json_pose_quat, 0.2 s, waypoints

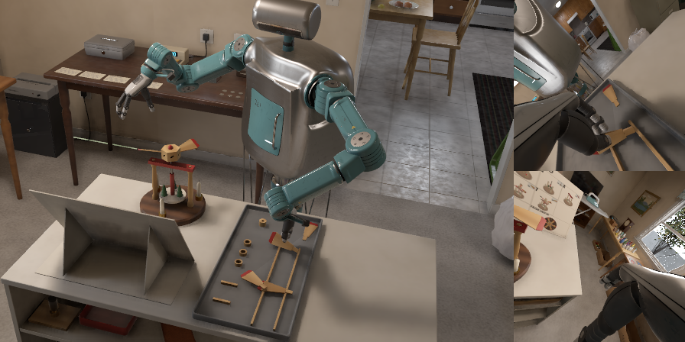R 484 -295 230, 0 0 -100, 100 0 0, 96, tips 15 -12 123, 21 106 124, 4 106 125. L 300 386 58, 0 -1 -100, 76 65 0, 9, tips 15 -35 124, 21 -56 126, 4 -61 126. Base. Camera 1205 1465 1157, -50 -69 -53, -83 56 6
{"right": {"position": [0.484, -0.295, 0.230], "rotation": [0.000, 0.707, 0.707, 0.000], "gripper": 0.096, "thumb": [0.015, -0.012, 0.123], "index": [0.021, 0.106, 0.124], "middle": [0.004, 0.106, 0.125]}, "left": {"position": [0.300, 0.386, 0.058], "rotation": [0.004, 0.420, 0.907, -0.003], "gripper": 0.009, "thumb": [0.015, -0.035, 0.124], "index": [0.021, -0.056, 0.126], "middle": [0.004, -0.061, 0.126]}, "base": [0.000, 0.000, 0.000]}

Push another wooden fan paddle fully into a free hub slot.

{"left": {"position": [0.300, 0.386, 0.061], "rotation": [0.003, 0.420, 0.907, -0.004], "gripper": 0.000, "thumb": [0.015, -0.039, 0.124], "index": [0.021, -0.050, 0.126], "middle": [0.004, -0.055, 0.126]}}
